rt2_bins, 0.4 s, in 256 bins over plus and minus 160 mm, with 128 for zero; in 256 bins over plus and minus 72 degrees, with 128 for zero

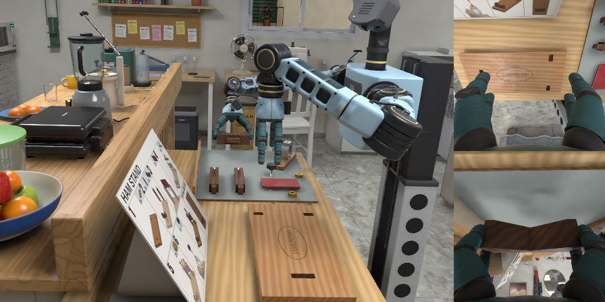R 487 -275 86, -3 64 -77, -100 -3 1, 112, tips 19 -70 128, 19 75 125, -19 73 127, -19 -69 129. L 411 368 245, 0 0 -100, 0 -100 0, 112, tips 19 66 131, 19 -66 131, -19 -66 131, -19 66 131. Base. Camera 512 1361 573, 0 -95 -32, -100 -1 3

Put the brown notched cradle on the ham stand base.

0 129 129 139 128 128 128 0 128 128 127 128 129 128 128 127 128 128 128 128 128 128 128 128 128 128 0 128 128 128 128 128 128 128 128 128 128 128 128 128 128 128
